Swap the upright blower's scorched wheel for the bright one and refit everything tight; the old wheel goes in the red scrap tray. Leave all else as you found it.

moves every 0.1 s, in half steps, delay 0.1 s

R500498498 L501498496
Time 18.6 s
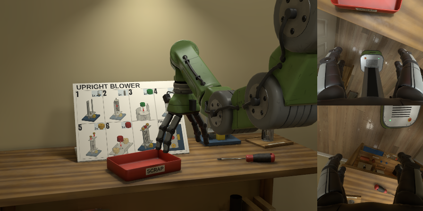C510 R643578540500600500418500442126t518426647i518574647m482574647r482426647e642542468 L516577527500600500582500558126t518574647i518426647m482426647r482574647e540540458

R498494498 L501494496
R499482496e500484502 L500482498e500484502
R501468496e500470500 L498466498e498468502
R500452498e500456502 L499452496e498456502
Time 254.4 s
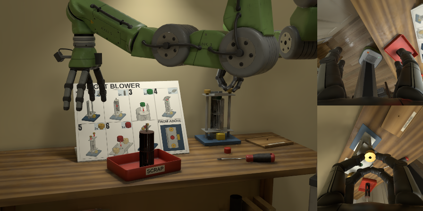C510 R569554655490599490572500431019t518483645i518518646m482506641r482496641e594508588 L448545518501600500529500596126t518574647i518426647m482426647r482574647e510505478

R494498509500610500500
R498498512500612500500
R500496510500610500500
R502496511502610500500
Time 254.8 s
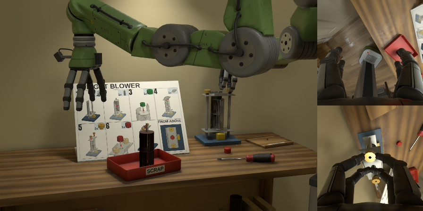C510 R568554659486599501496500400019t518483645i518518646m482506641r482496642e595516586 L448545518501600500529500596126t518574647i518426647m482426647r482574647e510505478

R506498509502610500500
R509496508500610500500
R511496506500610500500
R511498504500612500500
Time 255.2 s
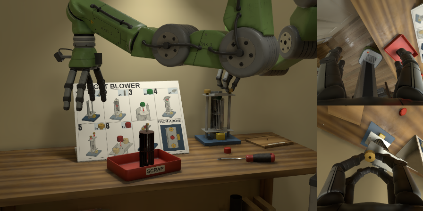C510 R570554662492599512417500444019t518482646i518518646m482506641r482496642e594522585 L448545518501600500529500596126t518574647i518426647m482426647r482574647e510505478

R514498501500612500500
R515496497500610500500
R513498494500610500500
R514498492500610500500
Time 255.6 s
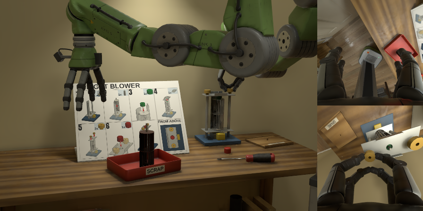C510 R573554662502599514401500514019t518482646i518518646m482506641r482496642e592523585 L448545518501600500529500596126t518574647i518426647m482426647r482574647e510505478

R512496490500610500500
R509498487500612500500
R507498485500610500500
R505498485500610500500
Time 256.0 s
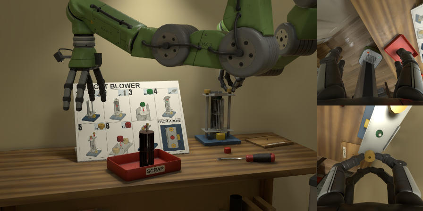C510 R576554660512599508445500583019t518482646i518517646m482506641r482496642e590521587 L448545518501600500529500596126t518574647i518426647m482426647r482574647e510505478

R501498484500610500500
R499498484500602500500
R498498487500564500500
hold
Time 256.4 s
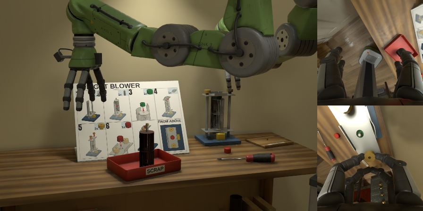C510 R576554657514599497522500598019t518482646i518517646m482506641r482496642e590515589 L448545518501600500529500596126t518574647i518426647m482426647r482574647e510505478

R499498496500504500500
hold
hold
Rt500520491i500471486m500483490r500518490
Rt500507497i500489496m500494497r500506497
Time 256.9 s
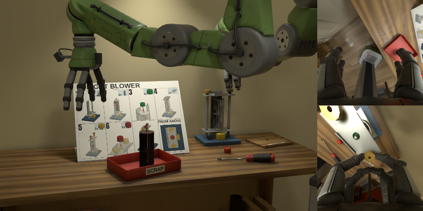C510 R576554656514599495532500595020t518482646i518517646m482506642r482495642e590514589 L448545518501600500529500596126t518574647i518426647m482426647r482574647e510505478

Rt500499500i500501500m500501500r500499500
R500498498500492500500t500499500
R502498502500452500500t500498500i500501500m500501500r500499500
R503498507500412500500t500498500i500501500m500502500r500498500
R500496510500394500500t500495500i500505500m500508501r500492501
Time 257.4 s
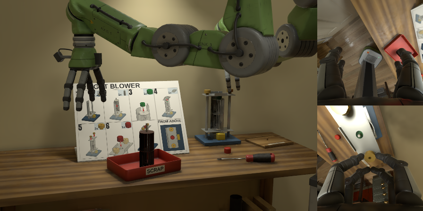C510 R576554657515599499508500600025t518479646i518520647m482508642r482493642e590514588 L448545518501600500529500596126t518574647i518426647m482426647r482574647e510505478

R498492510500390500500t500494500i500505500m500512503r500486503
R496492509500390500500t500497500m500513503r500486503
R492492509500390500500m500510503r500489503
R489494506500390500500m500506502
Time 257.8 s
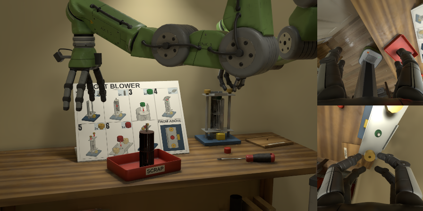C510 R576554660511599510431501573035t518474646i518525647m482520645r482480645e591516585 L448545518501600500529500596126t518574647i518426647m482426647r482574647e510505478

R487496504500390500500r500496501
R487498502500390500500m500502500
R488500498500390500500m500501500
R487498493500390500500m500501500
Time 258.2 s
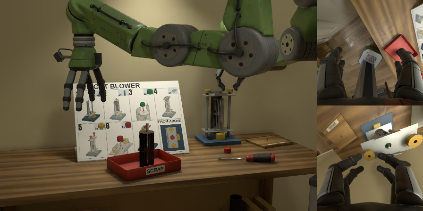C510 R572553662500599514400501497035t518474646i518525647m482525646r482475647e593517583 L448545518501600500529500596126t518574647i518426647m482426647r482574647e510505478

R487498491500392500500
R490498490500392500500
R492498488500390500500
R492498486500390500500
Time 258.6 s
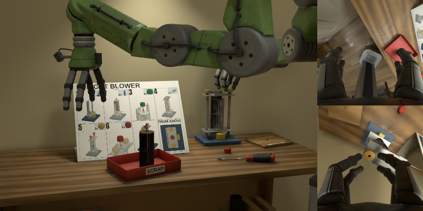C510 R569553661490599510435501424035t518474646i518525647m482525646r482475647e595514583 L448545518501600500529500596126t518574647i518426647m482426647r482574647e510505478

R495498485500390500500
R499498484500390500500
R501498482500390500500
R506498481500390500500
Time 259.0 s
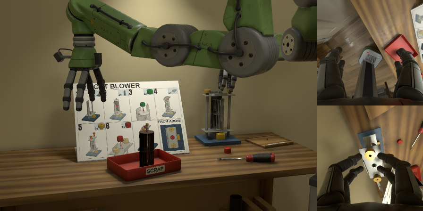C510 R568553657486599497523500403035t518474646i518525647m482525646r482475647e595507585 L448545518501600500529500596126t518574647i518426647m482426647r482574647e510505478

R507498483500390500500
R509496485500390500500
R512498488500390500500
R514500492500390500500e489480512
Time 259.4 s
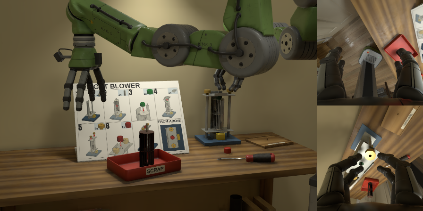C510 R569553654492599489582500443035t518474646i518525647m482525646r482475647e594500587 L448545518501600500529500596126t518574647i518426647m482426647r482574647e510505478

R515502495500390500500e488498510
R515502497500390500500e489500506
R515500499500396500500e489494502
R509500498500436500500e492494500
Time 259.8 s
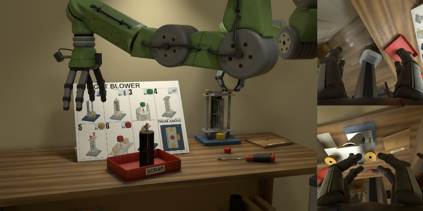C510 R573554654503599486598500522035t518474646i518525647m482525646r482475647e593497588 L448545518501600500529500596126t518574647i518426647m482426647r482574647e510505478

R505500497500478498500
hold
R500498498500500500500
hold
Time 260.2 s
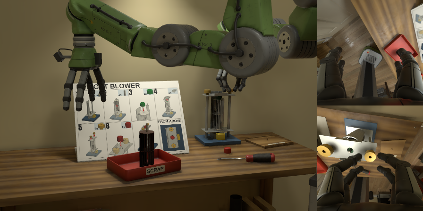C510 R574554654506599487592500540035t518474646i518525647m482525646r482475647e592497588 L448545518501600500529500596126t518574647i518426647m482426647r482574647e510505478

Rt500502500i500497499m500498500r500503500
Rt500507500i500491499m500492500r500508500
R503498496t500511500i500488500m500489500r500512500
Rt500511500i500490500m500489500r500510500
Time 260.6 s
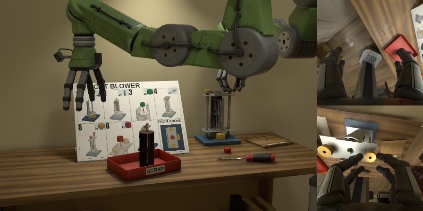C510 R574554654506599487592500540026t518479646i518521646m482521646r482479647e592497588 L448545518501600500529500596126t518574647i518426647m482426647r482574647e510505478

R501498496500508500500t500503499i500494498m500495498r500506498
R495498495500548500500t500512494i500479490m500484492r500517491
R491500494500588500500t500522488i500466481m500473484r500527483
R487498495502606500500t500524487i500465479m500474484r500525484
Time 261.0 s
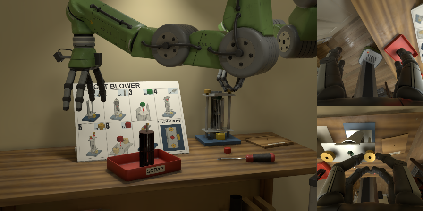C510 R572554654501599485600500507021t518481646i518518646m482506642r482495641e593499589 L448545518501600500529500596126t518574647i518426647m482426647r482574647e510505478

R486498497502610500500t501527487i500462479m500476486r500523486
R485496501500610502500r500523487
R487496504500610500500m500477487
R489498506500610500500
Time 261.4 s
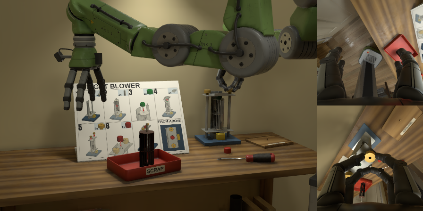C510 R570554655491599489579500438019t519482645i518518646m482505641r482495641e594505588 L448545518501600500529500596126t518574647i518426647m482426647r482574647e510505478

R490498508502610500500
R494498509502610500500
R496498509500610500500
R500498512500610500500
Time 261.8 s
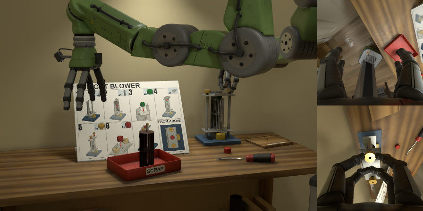C510 R568555658486599499507500400019t519482645i518518646m482506642r482496641e595515587 L448545518501600500529500596126t518574647i518426647m482426647r482574647e510505478

R502498511500612500500
R504498509502610500500
R507498507502610500500
R509498508500610500500
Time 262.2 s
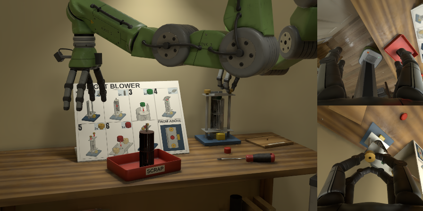C510 R570555661490599510430500428019t519482646i518518646m482506642r482496641e595521585 L448545518501600500529500596126t518574647i518426647m482426647r482574647e510505478

R511498506500610500500
R514498503500610498500
R515498499500612498500
R515498497500612500500
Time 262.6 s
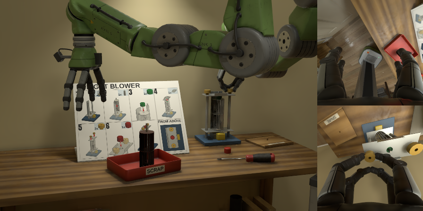C510 R573555662503599514401500514019t519482646i518518646m482506642r482496641e592523585 L448545517501600500529500596126t518574647i518426647m482426647r482574647e510505478

R513498494500610500500t499526488i501463479
R514498492500610498500i501463479
R512498490500610498500i502463479
R511498488500610500500t500526487i502463479
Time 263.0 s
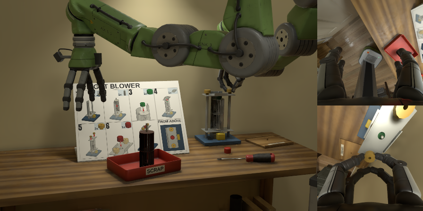C510 R576555660511599509436500577019t518482646i518517646m482506642r482496641e591522587 L448545517501600500529500596126t518574647i518426647m482426647r482574647e510505478

R509498485500612500500i502463479
R505498485500612498500i502463479
R503498484500602498500i502463479
R502498488500562500500i502463479
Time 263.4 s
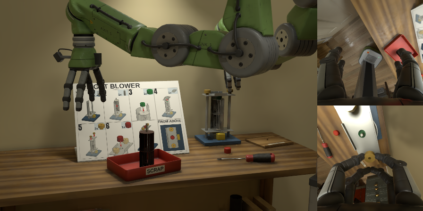C510 R576555657515599498514500599019t518482646i518517646m482506642r482496641e590517589 L448545518501600500529500596126t518574647i518426647m482426647r482574647e510505478

R503498494500522500500i502463479
Ri502463479
Ri502463479
Rt500520491i501471486m500482490r500518490
Rt500507497i501489496m500493497r500506497
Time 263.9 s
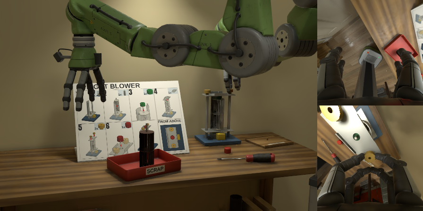C510 R576555656514599495532500595020t519481646i518518646m482506642r482495642e590514589 L448545518501600500529500596126t518574647i518426647m482426647r482574647e510505478

Rt500499500i500501500m500501500r500499500
R503498496t500499500
R503498496500492500500t500499500i500501500m500501500r500499500
R504498503500454500500t500499500i500501500m500502500r500498500
R502498509500412500500t500495500i500505500m500508501r500492501
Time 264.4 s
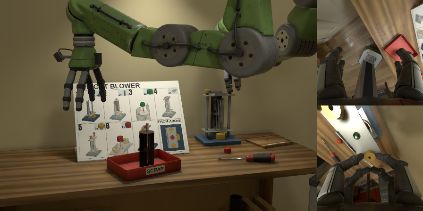C510 R576555657514599496525500597025t519479646i518520646m482508643r482493642e590514589 L448545518501600500529500596126t518574647i518426647m482426647r482574647e510505478

R500496510500394500500t500493500i500506500m500513503r500486503
R496494509500390500500t500495500i500504500m500513503r500486503
R494492509500390500500t500499500i500502500m500510502r500489503
R490494508500390500500t500502500m500506501
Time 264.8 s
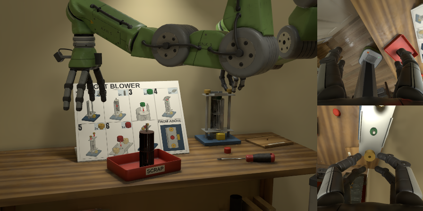C510 R576554660513599507448501585036t519473646i518525646m482520645r482480645e591516586 L448545518501600500529500596126t518574647i518426647m482426647r482574647e510505478

R489494506500390500500
R489496504500392500500m500502501r500498500
R488498500500392500500r500499500
R486500497500390500500
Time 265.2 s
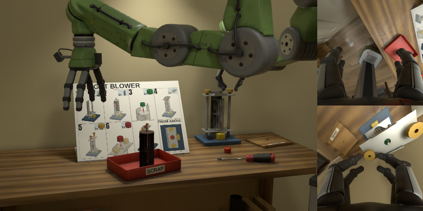C510 R573554662502599514400501509035t519475646i518525647m482525647r482475646e593517583 L448545518501600500529500596126t518574647i518426647m482426647r482574647e510505478

R487498495500390500500
R489498492500390500500
R490498488500390502500
R490498486500390502500
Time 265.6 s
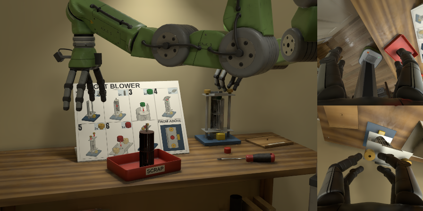C510 R570554661491599510427500432035t519475646i518525647m482525647r482475646e595515583 L448545518501600500529500596126t518574647i518426647m482426647r482574647e510505478

R494498487500390500500
R497498485500390500500
R497498483500390500500
R501498482500390500500
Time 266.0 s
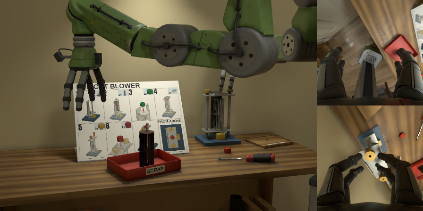C510 R568554659486599501491500400035t519475646i518525647m482525647r482475646e595511584 L448545518501600500529500596126t518574647i518426647m482426647r482574647e510505478

R505498483500390500500
R507496485500390500500
R509496487500390500500
R512498488500390500500
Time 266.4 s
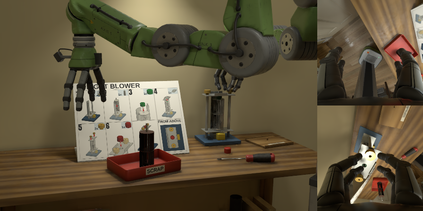C510 R569554655491599489576500434035t519475646i518525647m482525647r482475646e594500587 L448545518501600500529500596126t518574647i518426647m482426647r482574647e510505478

R514500490500390500500e490482510
R514500492500390500500e488498508
R515502497500390500500e489500504
R515500499500396500500e491494502
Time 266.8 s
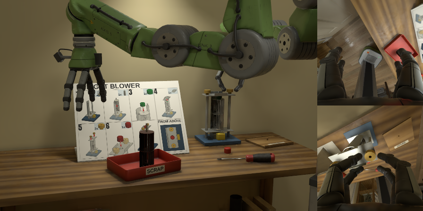C510 R572554654500599486600500502035t519475646i518525647m482525647r482475646e593498588 L448545518501600500529500596126t518574647i518426647m482426647r482574647e510505478

R509500498500436500500e494496501
R505500497500478500500e498498502
hold
R500498498
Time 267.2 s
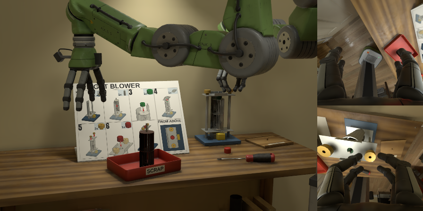C510 R574555654506599487592500540035t519475646i518525647m482525647r482475646e592497588 L448545518501600500529500596126t518574647i518426647m482426647r482574647e510505478

Rt500502500i500497500m500497500r500502500
Rt500508500i500492500m500491500r500508500
Rt500511500i500488500m500488500r500511500
Ri500492500m500492500r500508500
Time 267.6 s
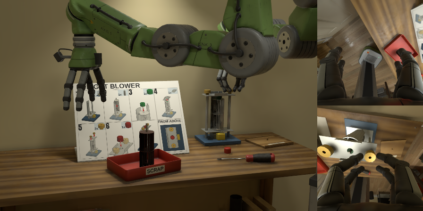C510 R574555654506599487592500540025t519480646i518521647m482520647r482479646e592497588 L448545518501600500529500596126t518574647i518426647m482426647r482574647e510505478

R501498494500508500500t500507497i500488495m500489495r500510496
R497500493500546500500t500518490i500471485m500476486r500523487
R491500494500586500500t500528483i500458473m500465476r500534477
R487498495502602500500i500460475m500473482r500527482
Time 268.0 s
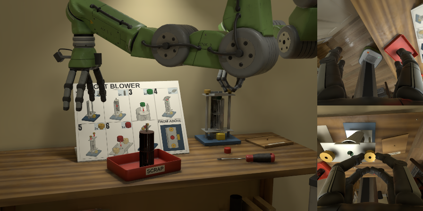C510 R573555654503599486599500517020t519482646i518518646m482505641r482494641e592498589 L448545518501600500529500596126t518574647i518426647m482426647r482574647e510505478

R488498498502606500500t500530485i500458475m500474484r500527484
R487496502500606500500
R489496504500606500500
R491498506502606500500
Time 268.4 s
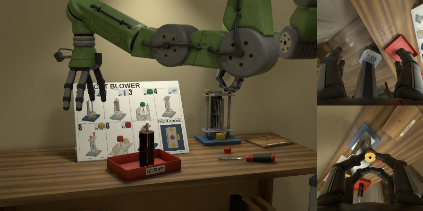C510 R569555655492599488581500441019t519483645i518518646m482504641r482495641e594505588 L448545518501600500529500596126t518574647i518426647m482426647r482574647e510505478

R493498507502606500500
R496496509500606500500
R498496510500608502500
R502496511502608500500
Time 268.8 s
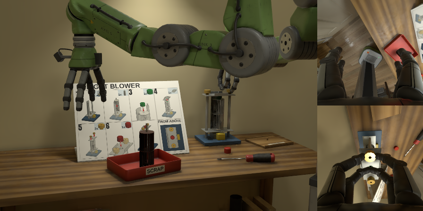C510 R568555658486599498513500401019t519483646i518518646m482504641r482495641e595514587 L448545518501600500529500596126t518574647i518426647m482426647r482574647e510505478

R504496511500606500500
R506498509500606500500
R509498508500606500500
R511498506500606500500
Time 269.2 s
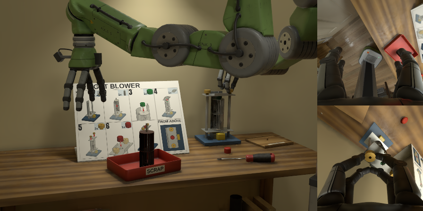C510 R569555661489599509438500422019t519483646i518518646m482504641r482495641e595521586 L448545518501600500529500596126t518574647i518426647m482426647r482574647e510505478

R511498504500606500500
R514496501500608500500
R515496499500608498500
R513498496500606498500
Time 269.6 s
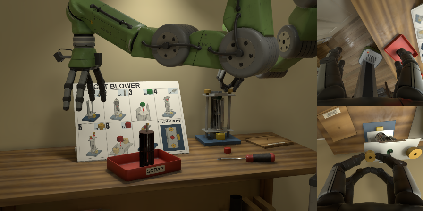C510 R573555662499599514400500492019t519483646i518518646m482504641r482495641e593523585 L448545518501600500529500596126t518574647i518426647m482426647r482574647e510505478

R514498492502600500500
R510498492502576500500
R505498495500550500500
R505498495498538500500
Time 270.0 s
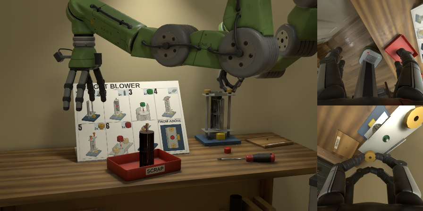C510 R575555661508599513416500554019t519483646i518518646m482504641r482495641e591523585 L448545518501600500529500596126t518574647i518426647m482426647r482574647e510505478

R505498495500536500500
R503498494500534500500
R503498494500534500500
R503498494500536500500
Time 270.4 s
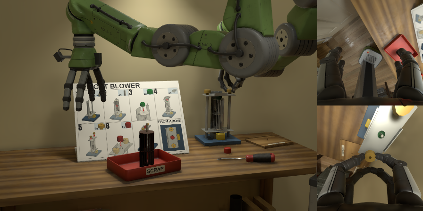C510 R576555660511599509433500574019t519483646i518518646m482504641r482495641e591522586 L448545518501600500529500596126t518574647i518426647m482426647r482574647e510505478

R503496494500536500500
R503498494500536500500
R503498494500536500500
R503496493500536500500
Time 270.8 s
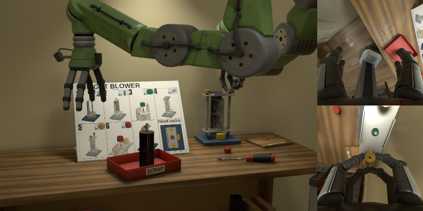C510 R576555659513599506456500590019t519483646i518518646m482504641r482495641e590522587 L448545518501600500529500596126t518574647i518426647m482426647r482574647e510505478

R503498493500534500500
R503498494500526500500
R503496494500518500500
R503498496500512500500
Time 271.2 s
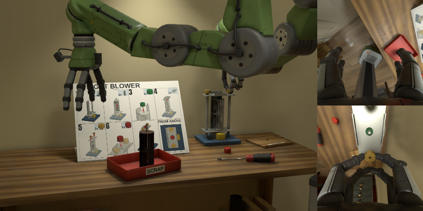C510 R577555658514599503476501597019t518483646i518518646m482504641r482495641e590520588 L448545518501600500529500596126t518574647i518426647m482426647r482574647e510505478

R503498496500512500500
R503496496502512500500
R500498498500498500500
hold
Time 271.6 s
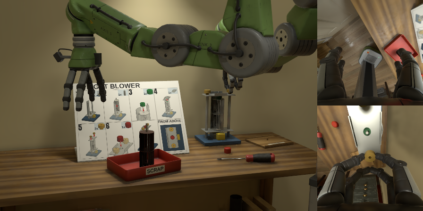C510 R577555658514599502483500599019t518483646i518518646m482504641r482495641e590519588 L448545517501600500529500596126t518574647i518426647m482426647r482574647e510505478

hold
hold
hold
R503498496500510500500
R503498494502520500500
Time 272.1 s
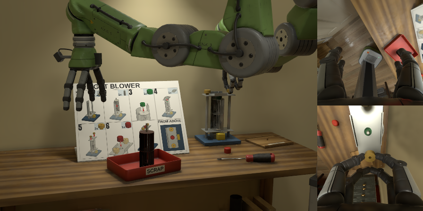C510 R577555658514599502481501598019t518483646i518518646m482504641r482495641e590519588 L448545518501600500529500596126t518574647i518426647m482426647r482574647e510505478

R503498494502524500500
R501498494500522500500
R503498496500514500500
R503498496
